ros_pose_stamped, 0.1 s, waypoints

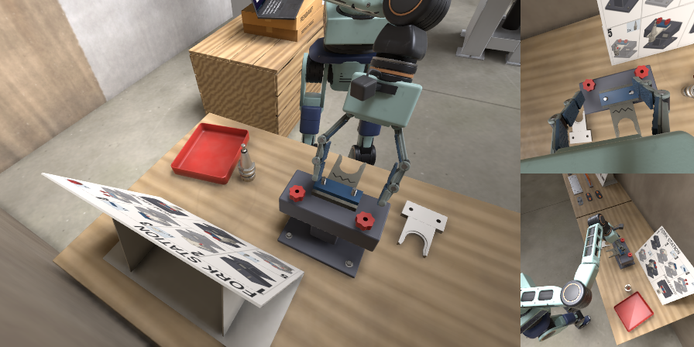R 691 -76 191, 43 -19 -88, -38 -92 1, 106. Camera 1001 -170 579, -63 -13 -76, -13 99 -7
pose: {position: {x: 0.6915, y: -0.0764, z: 0.1905}, orientation: {x: 0.951, y: -0.189, z: 0.238, w: 0.052}}
gripper: {position: 0.1056}

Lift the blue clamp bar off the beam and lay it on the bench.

pose: {position: {x: 0.6700, y: -0.0872, z: 0.1888}, orientation: {x: 0.921, y: -0.180, z: 0.339, w: 0.070}}
